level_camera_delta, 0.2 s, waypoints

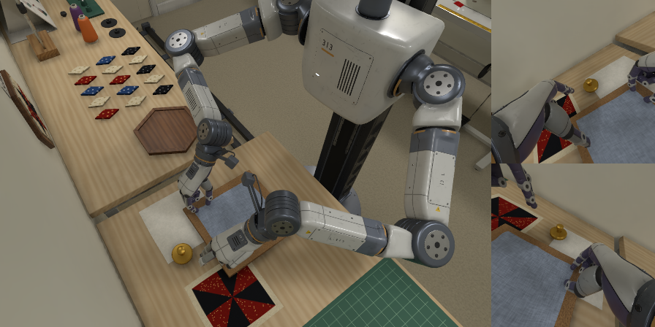R -124 830 450, 15 97 -20, -80 0 -61, 12, tips 15 28 124, 15 66 125, 6 44 75, -10 40 66, -21 39 60. L -49 771 303, -12 97 21, 87 1 49, 96, tips 15 12 123, 23 -102 126, 7 -106 125, -10 -40 66, -21 -39 59. Base. Camera 859, 0 81 58, 100 0 0

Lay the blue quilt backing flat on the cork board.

R500493501500499500524t500483499i499517500m499500500r500499499l501500500 L496501499499502499479t500483501i500510500m500512500r500500500l500500500 B500500500
